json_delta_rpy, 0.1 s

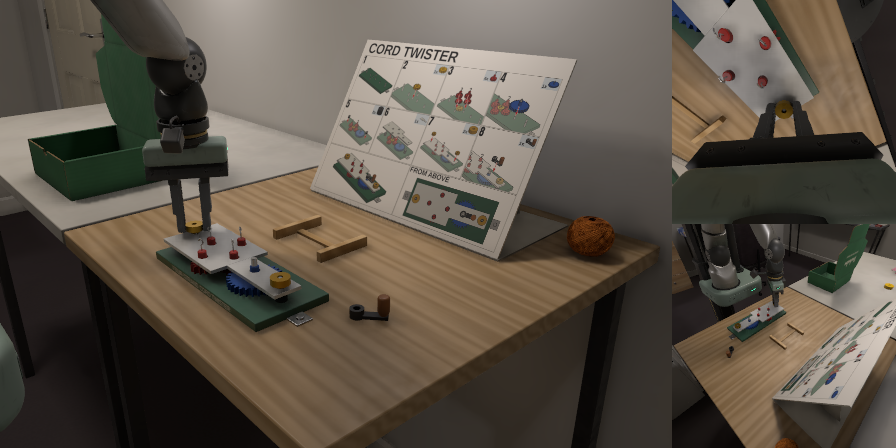R 415 44 50, 0 0 -100, -86 51 0, 25. Camera 49 -727 383, 59 72 -38, 77 -64 -2

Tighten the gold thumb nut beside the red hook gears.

{"arm": {"rotation": {"roll": 0.0, "pitch": 0.0, "yaw": -12.0}, "grip": 0.00}}
